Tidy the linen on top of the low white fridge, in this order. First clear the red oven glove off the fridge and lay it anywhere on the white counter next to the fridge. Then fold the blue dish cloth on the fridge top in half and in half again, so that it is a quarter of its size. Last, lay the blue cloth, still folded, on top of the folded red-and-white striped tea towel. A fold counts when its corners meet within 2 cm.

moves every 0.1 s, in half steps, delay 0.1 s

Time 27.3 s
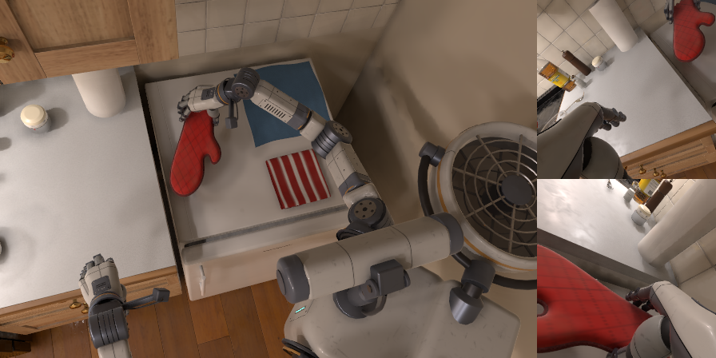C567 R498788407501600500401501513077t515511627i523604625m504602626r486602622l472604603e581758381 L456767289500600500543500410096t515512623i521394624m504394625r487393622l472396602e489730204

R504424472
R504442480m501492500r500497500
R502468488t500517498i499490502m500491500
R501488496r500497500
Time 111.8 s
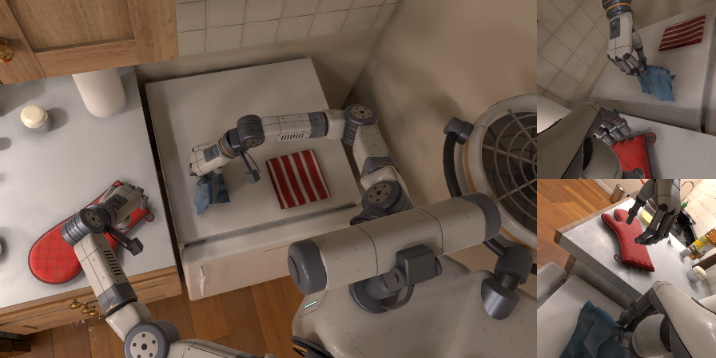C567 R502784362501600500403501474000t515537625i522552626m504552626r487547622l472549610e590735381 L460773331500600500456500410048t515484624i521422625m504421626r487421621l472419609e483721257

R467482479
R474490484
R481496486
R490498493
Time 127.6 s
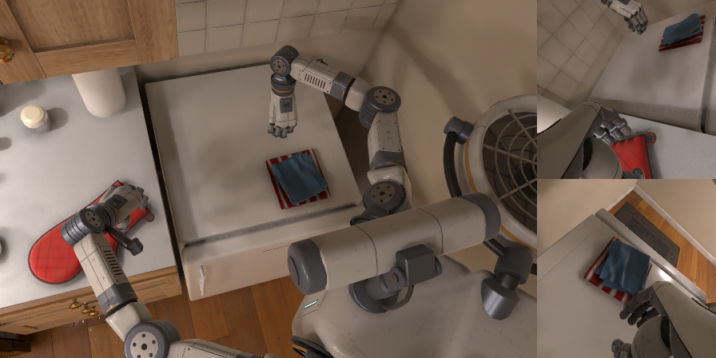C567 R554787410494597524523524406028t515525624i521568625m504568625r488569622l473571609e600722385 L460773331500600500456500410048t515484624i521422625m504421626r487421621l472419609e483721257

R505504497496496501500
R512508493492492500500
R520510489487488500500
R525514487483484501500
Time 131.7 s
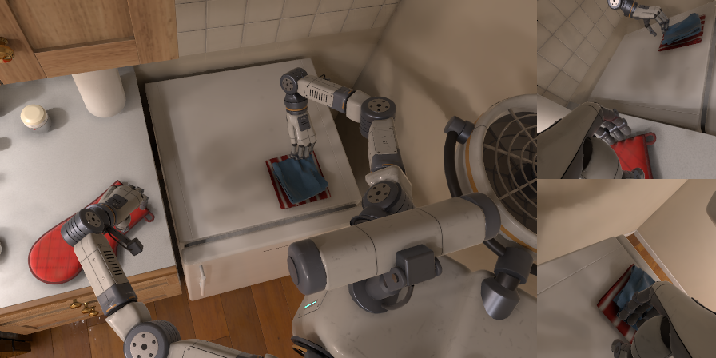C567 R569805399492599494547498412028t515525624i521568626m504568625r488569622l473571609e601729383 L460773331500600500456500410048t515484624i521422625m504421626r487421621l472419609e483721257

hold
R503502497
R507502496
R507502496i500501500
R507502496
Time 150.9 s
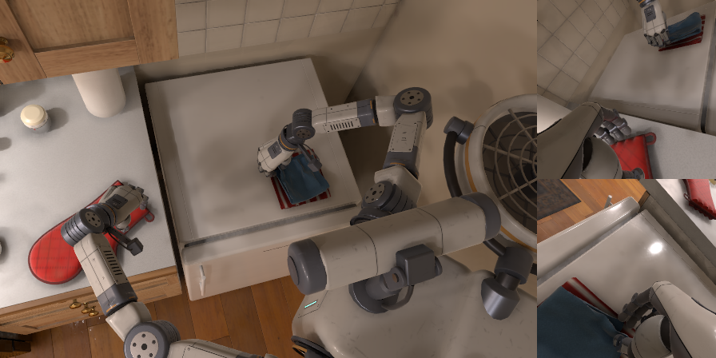C567 R554802379527596512413530461018t515531624i521564626m504563625r487561621l472564609e617716382 L460773331500600500456500410048t515484624i521422625m504421626r487421621l472419609e483721257

R500498500498500508500i500499500
hold
hold
R501498504492500512500
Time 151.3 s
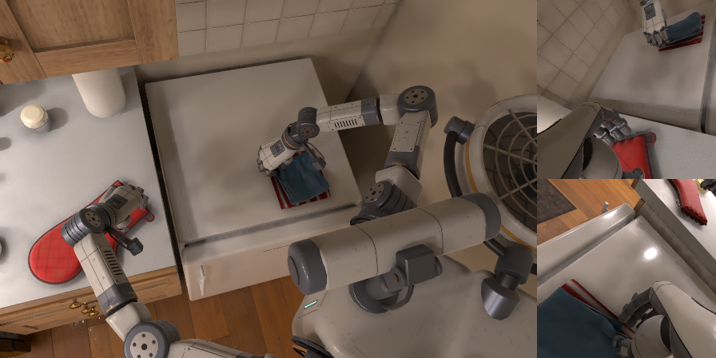C567 R554802379523597510411525461018t515530624i521563625m504564625r487564621l472566609e619713382 L460773331500600500456500410048t515484624i521422625m504421626r487421621l472419609e483721257

R503496509486500525500
R505498512486500531500
R501500511487500529500
R498500508487500529500
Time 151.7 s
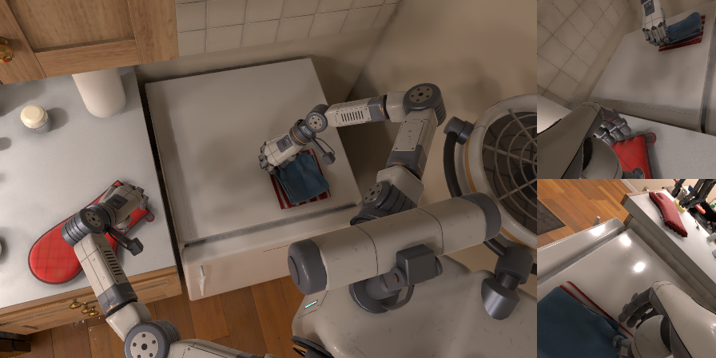C567 R553801381505600501409505459018t515530624i521563626m504564625r487564621l472566609e621710381 L460773331500600500456500410048t515484624i521422625m504421626r487421621l472419609e483721257

R496500505489500530500
R495502503491500524500
R494504500493500515500
R494502498495500511500e506516495 Le501500498
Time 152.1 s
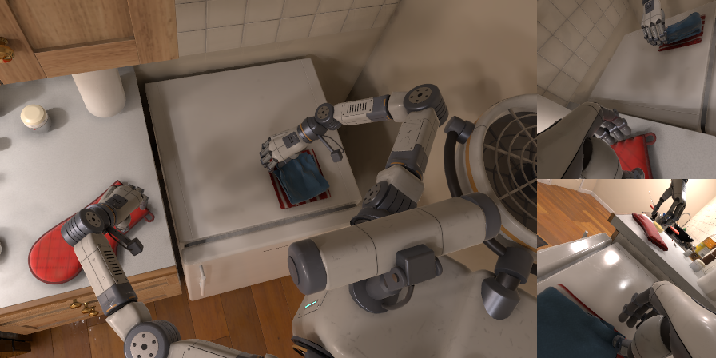C567 R552802381486599493410484460018t515530624i521563626m504564625r487564621l472566609e622710381 L460773331500600500456500410048t515484624i521422625m504421626r487421621l472419609e483721257

R494502494494500513500
R495502494494500513500e519534485
R501502502497502511500e525536480
R506502508
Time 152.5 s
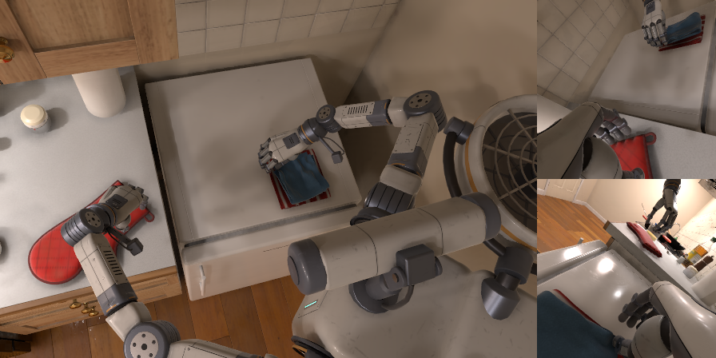C567 R550802380478597489411476460018t515530624i521563626m504564625r487564621l472566609e623714380 L460773331500600500456500410048t515484624i521422625m504421626r487421621l472419609e483721257

hold
hold
hold
hold
R501502498
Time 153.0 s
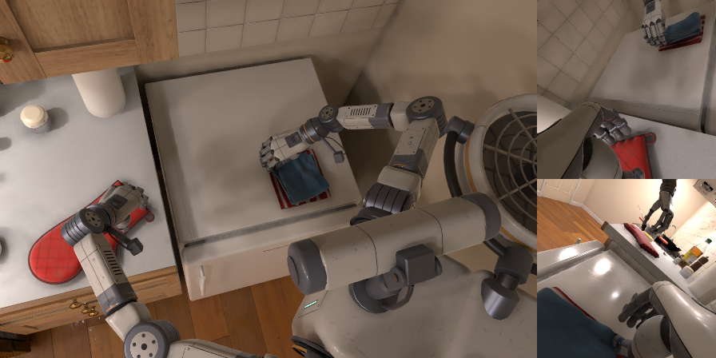C567 R551802381476597489412474461018t515530624i521563626m504564625r487564621l472566609e626717378 L460773331500600500456500410048t515484624i521422625m504421626r487421621l472419609e483721257

R499504498e506514494
R499504498499500502500
R500504500
R500504500
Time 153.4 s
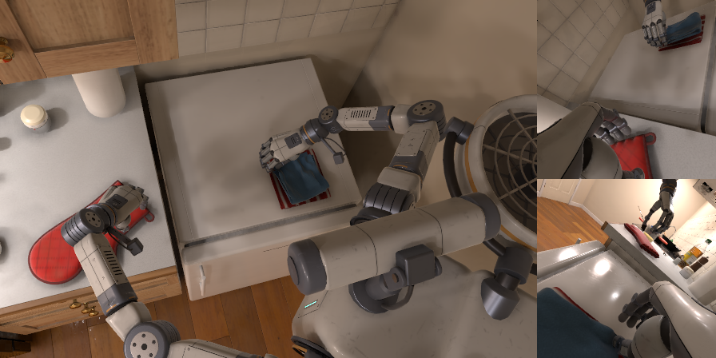C567 R551803381475596489412473461018t515530624i521563626m504564625r487564621l472566609e627719377 L460773331500600500456500410048t515484624i521422625m504421626r487421621l472419609e483721257

R498506499e504516493
hold
hold
hold
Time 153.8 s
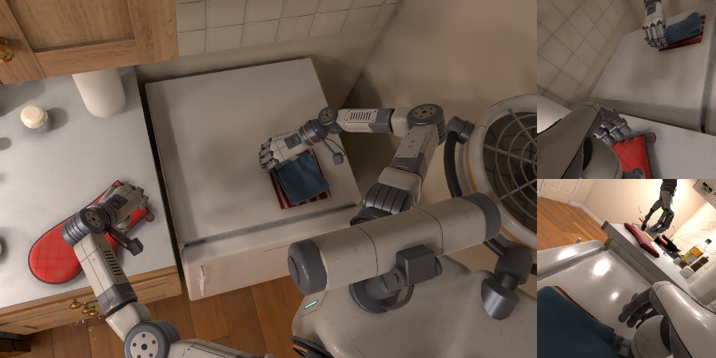C567 R550804381475596489412473461018t515530624i521563626m504564625r487564621l472566609e627721376 L460773331500600500456500410048t515484624i521422625m504421626r487421621l472419609e483721257

R502492501
R504484499501500498500
R508482500504500493500e502468507
R509486497505498489500e500464508
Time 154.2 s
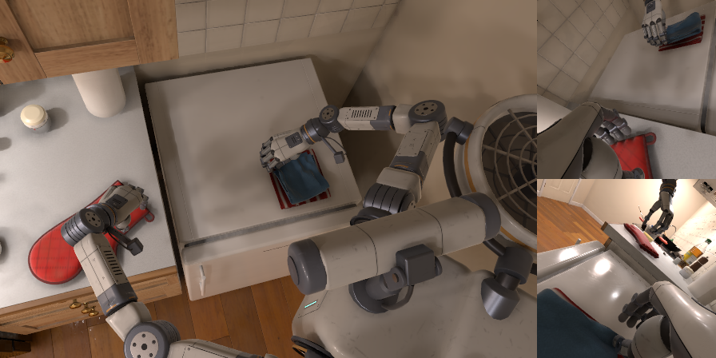C567 R551802381477597490411475461018t515530624i521563626m504564625r487564621l472566609e627719376 L460773331500600500456500410048t515484624i521422625m504421626r487421621l472419609e483721257

R512490493504498487500e500468506
R512490493505500485500e503476503
R507494496505500491500e504486499
R502498499
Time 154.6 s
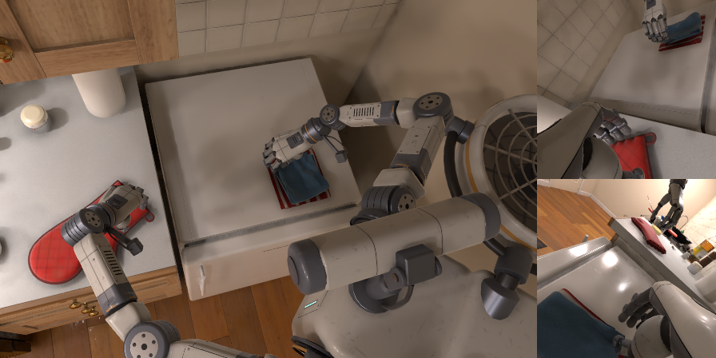C567 R554799380487599494410485460018t515530624i521563626m504564625r487564621l472566609e627712377 L460773331500600500456500410048t515484624i521422625m504421626r487421621l472419609e483721257

hold
hold
R502504494497502503500
R503508489495502509500
R502510488496502513500e515526486
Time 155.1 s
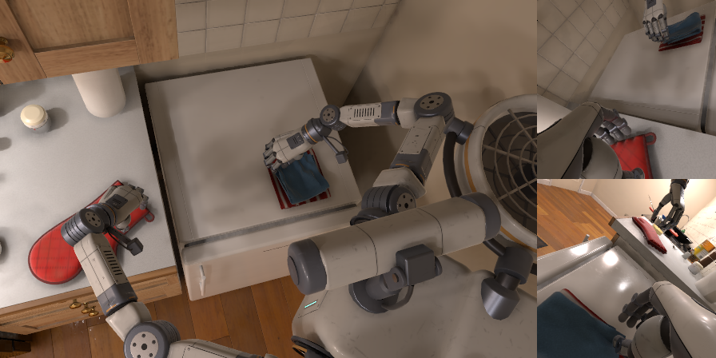C567 R554800379486599493410484460018t515530624i521563626m504564625r487564621l472566609e628712377 L460773331500600500456500410048t515484624i521422625m504421626r487421621l472419609e483721257

R495510488494500513500e513532485
R492512491495500511500e508532488
R489512495498500508500e503530490
R493506496499500504500
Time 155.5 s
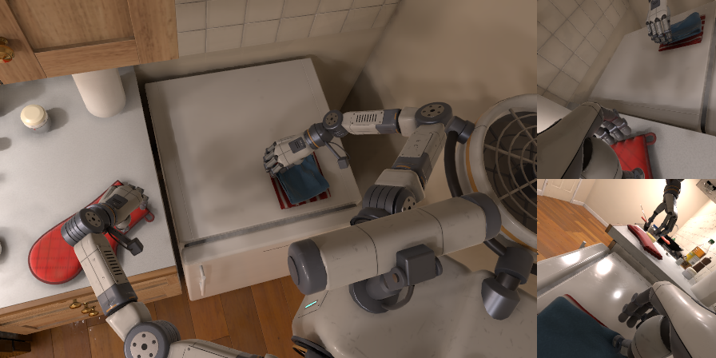C567 R553802377477597490411474462018t515530624i521563626m504564625r487564621l472566609e630718374 L460773331500600500456500410048t515484624i521422625m504421626r487421621l472419609e483721257

hold
hold
hold
R498502499
R498504499
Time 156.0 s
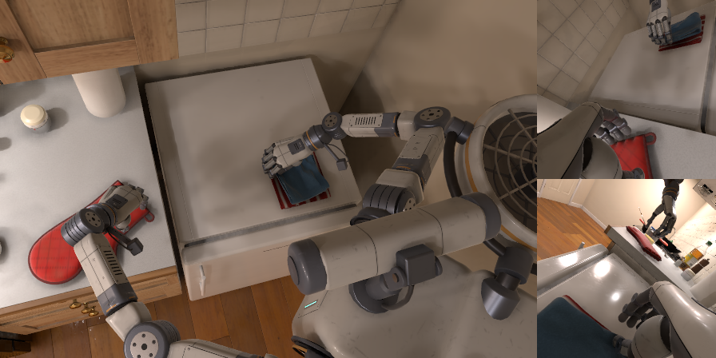C567 R552803376475596489412473462018t515530624i521563626m504564625r487564621l472566609e631720374 L460773331500600500456500410048t515484624i521422625m504421626r487421621l472419609e483721257

R498504499e504514493
R499504498500498500500e505518491
Re502512494
R500502500
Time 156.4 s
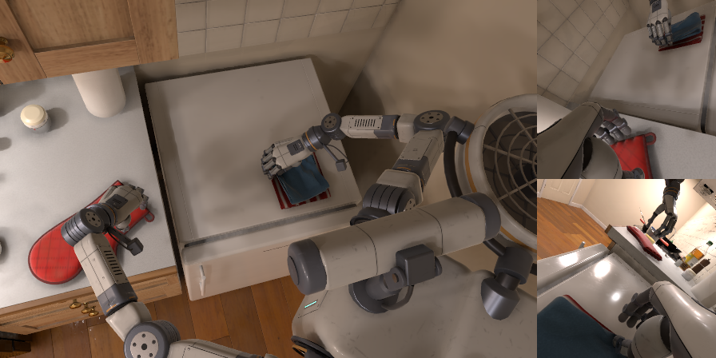C567 R552803376475596489412473461018t515530624i521563626m504564625r487564621l472566609e631723373 L460773331500600500456500410048t515484624i521422625m504421626r487421621l472419609e483721257

hold
hold
hold
R502482501501494496500t500494500i500506500m500505500r500505500l500506500
R503466503505488491500t500493500e495462515
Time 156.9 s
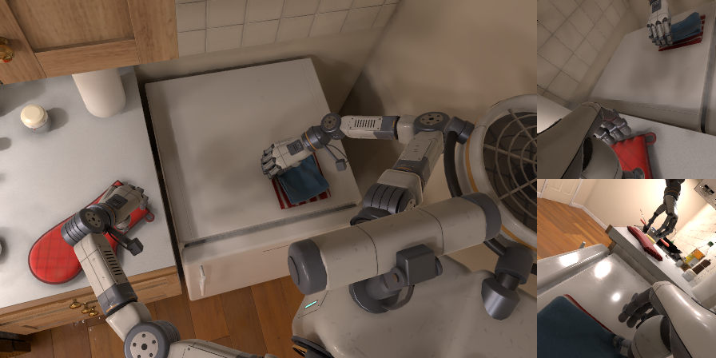C567 R552804376475596489412473461018t515530624i521563626m504564625r487564621l472566609e631723372 L460773331500600500456500410048t515484624i521422625m504421626r487421621l472419609e483721257

R505466506507478492500e494472513
R511478512507470496500t500499500l500501500e488490511
R513488519509466498500e484498512
R514494521508464500500
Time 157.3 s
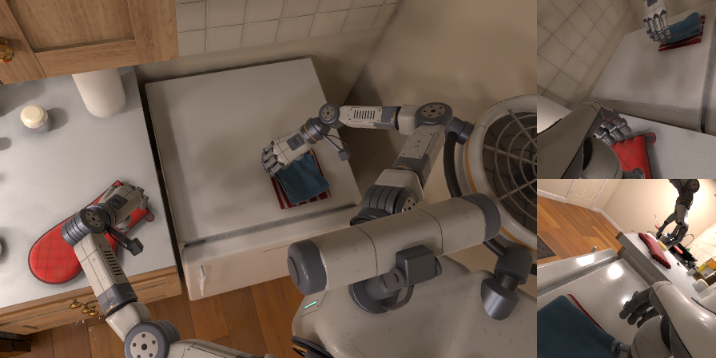C567 R554797377482598490418479447030t515524624i521569626m504569625r487569621l472572609e630718375 L460773331500600500456500410048t515484624i521422625m504421626r487421621l472419609e483721257

R515496519508462500500
R515496519508462500500
R514496521508464500500
R514498521508464500500
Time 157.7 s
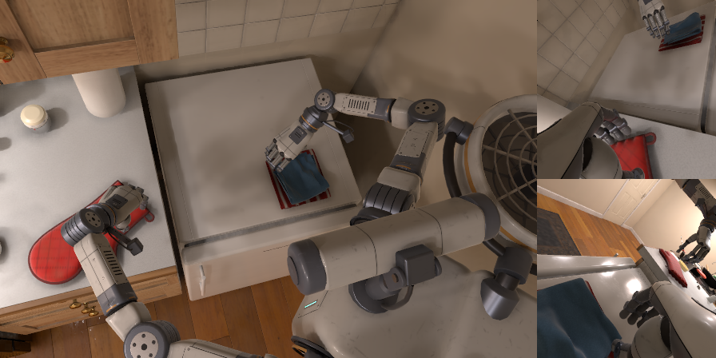C567 R557796382484598492437483425029t515525624i521569626m504569625r487569621l472571609e626719377 L460773331500600500456500410048t515484624i521422625m504421626r487421621l472419609e483721257

R517498520509464498500
R517496520509464498500
R515496519508464500500
R513498519508464500500
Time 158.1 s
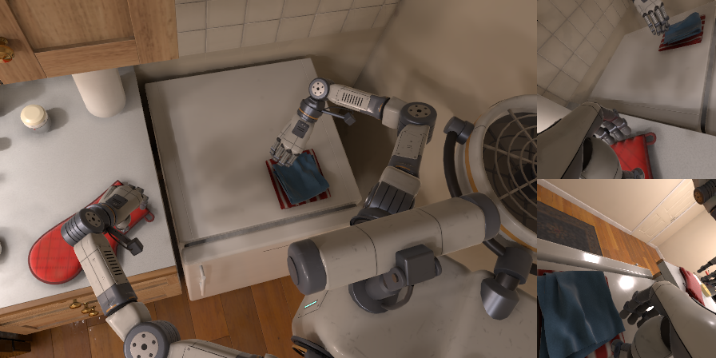C567 R560795387486599493460488409029t515525624i521569626m504569625r487569621l472571609e622724378 L460773331500600500456500410048t515484624i521422625m504421626r487421621l472419609e483721257

R512500516506464500500
R514502517506464500500
R515504519506464502500e477506506
R516506522505464504500
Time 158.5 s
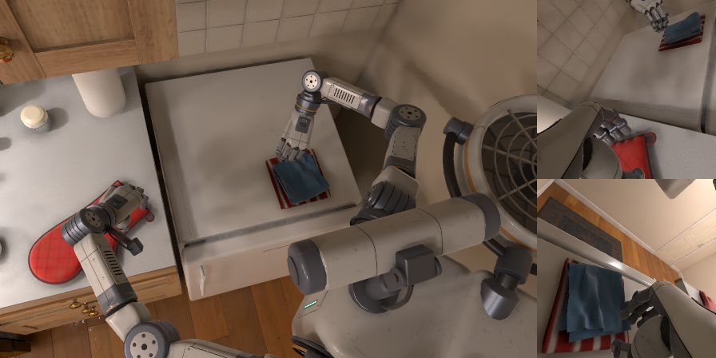C567 R563795390487599494486493401029t515525624i521569626m504569625r487569621l472571609e617729379 L460773331500600500456500410048t515484624i521422625m504421626r487421621l472419609e483721257

R518510522505464506500
R519512520502464507500
R516514522502464507500
R515514519503464505500
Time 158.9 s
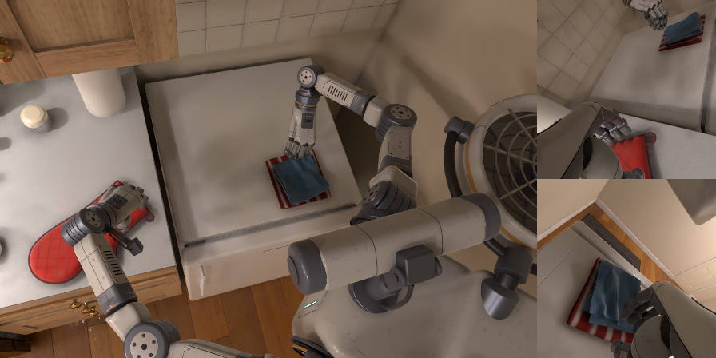C567 R567797395484598493514495401029t515525624i521569626m504569625r487569621l472571609e612731380 L460773331500600500456500410048t515484624i521422625m504421626r487421621l472419609e483721257

R514514517503468505500
R512512514501474504500
R508508509501482502500
R505506506502486501500
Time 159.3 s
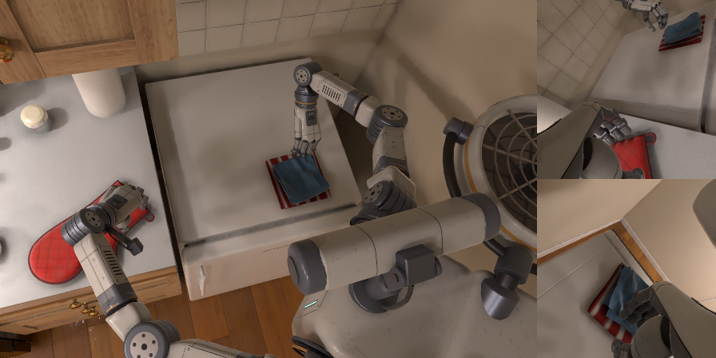C567 R570800399482598490538497407029t515525624i521569626m504569625r487569621l472571609e607733380 L460773331500600500456500410048t515484624i521422625m504421626r487421621l472419609e483721257

R503502505
hold
hold
hold
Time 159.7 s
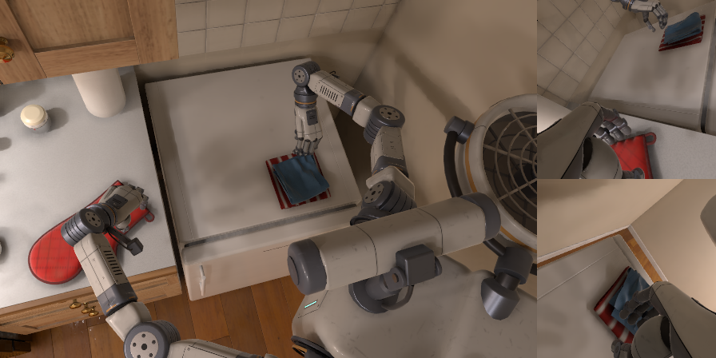C567 R571800400482598489543498410029t515525624i521569626m504569625r487569621l472571609e606733380 L460773331500600500456500410048t515484624i521422625m504421626r487421621l472419609e483721257

R502502499499506502500
R504504499501514504500
R506504502500524506500
R508502502500530508500
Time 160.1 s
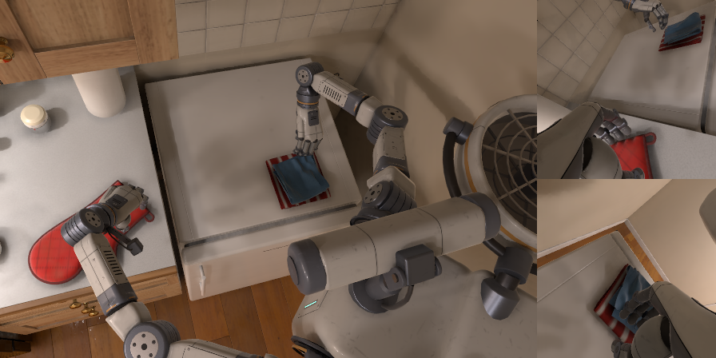C567 R572801400479597491537499407029t515525624i521569626m504569625r487569621l472571609e608733380 L460773331500600500456500410048t515484624i521422625m504421626r487421621l472419609e483721257

R506502502500532508500
R506504500500532508500
R508504500500532508500
R508504500500532508500
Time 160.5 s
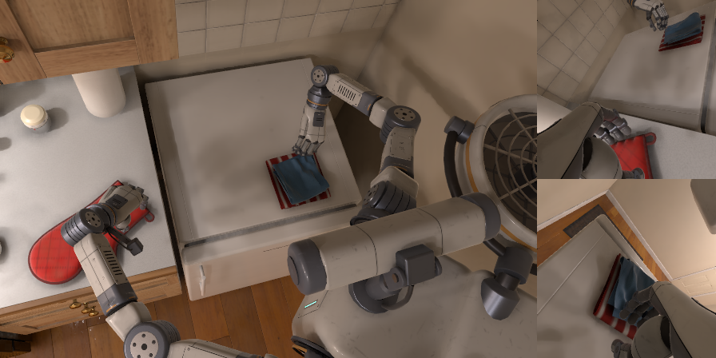C567 R573802400472596497513501401029t515525624i521569626m504569625r487569621l472571609e615730379 L460773331500600500456500410048t515484624i521422625m504421626r487421621l472419609e483721257

R508504502500532508500
R508504500500532508500e531470495
R506502500500532508500e528464498
R506502502500530506500
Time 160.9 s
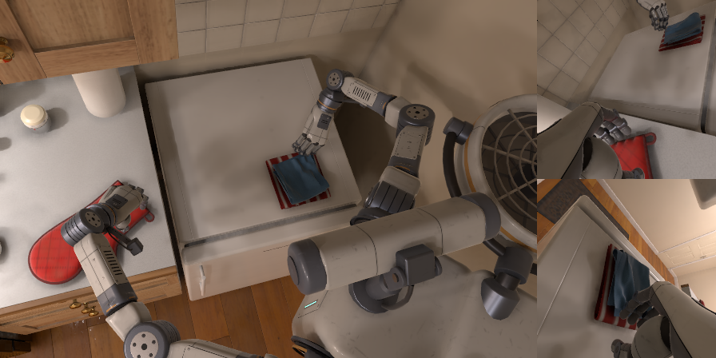C567 R574802401466594505488501401029t515525624i521569626m504569625r487569621l472571609e622725377 L460773331500600500456500410048t515484624i521422625m504421626r487421621l472419609e483721257

R504504501500524506500
R504502501501518504500
Re510496495
R500500500499502502500
